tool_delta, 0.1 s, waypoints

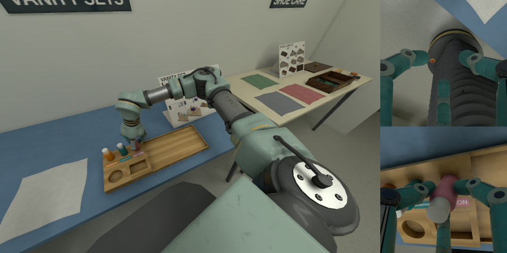R -266 485 376, -24 97 4, 93 25 -27, 26, tips 0 -19 146, 19 11 145, -19 11 146. L -445 362 4, 0 100 0, -7 0 100, 43, tips 0 30 147, 25 -15 147, -26 -15 147. Base. Camera 560, 0 70 71, 100 0 0

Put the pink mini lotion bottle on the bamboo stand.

R501503510502500500485t499512495i483491492m519490490 L500500500500500500501i501499500m499499500 B500500500
